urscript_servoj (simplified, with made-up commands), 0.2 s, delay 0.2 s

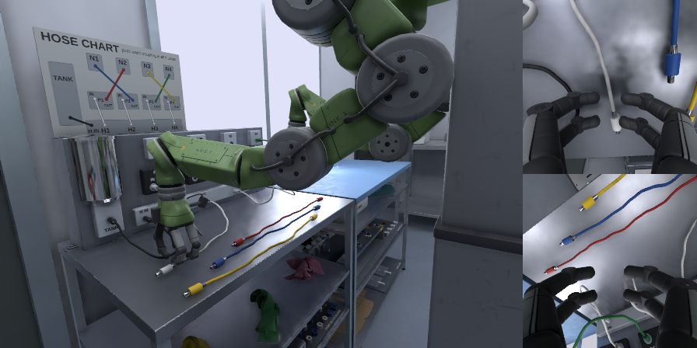R joints -2 -47 79 92 120 147 62, 404 -188 996, 21 0 -98, 48 87 10, 36, tips 18 -26 131, 18 26 131, -18 26 131, -18 -26 131. L joints 10 -39 82 54 40 -120 25, 422 266 865, 0 3 -100, -99 10 0, 26, tips 18 21 131, 18 -21 131, -18 -21 130, -18 21 130. Torso joints 753. Base. Camera -105 571 1163, 63 -75 -18, -77 -64 -5
right: servoj([-0.0340, -0.8174, 1.3816, 1.6024, 2.1017, 2.5605, 1.0792])
right: rq_move(182)
right: set_thumb([0.018, -0.026, 0.131])
right: set_index([0.018, 0.026, 0.131])
right: set_middle([-0.018, 0.026, 0.131])
right: set_ring([-0.018, -0.026, 0.131])
left: servoj([0.1815, -0.6723, 1.4379, 0.9415, 0.6903, -2.0963, 0.4287])
left: rq_move(203)
left: set_thumb([0.018, 0.021, 0.131])
left: set_index([0.018, -0.021, 0.131])
left: set_middle([-0.018, -0.021, 0.130])
left: set_ring([-0.018, 0.021, 0.130])
set_torso([0.753])
set_base([0.000, 0.000, 0.0000])

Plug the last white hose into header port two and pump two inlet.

right: set_thumb([0.018, -0.025, 0.131])
left: servoj([0.1826, -0.6661, 1.4695, 0.9466, 0.7289, -2.1601, 0.3269])
left: rq_move(183)
left: set_thumb([0.019, 0.026, 0.131])
left: set_index([0.018, -0.026, 0.131])
left: set_middle([-0.018, -0.026, 0.130])
left: set_ring([-0.018, 0.026, 0.130])
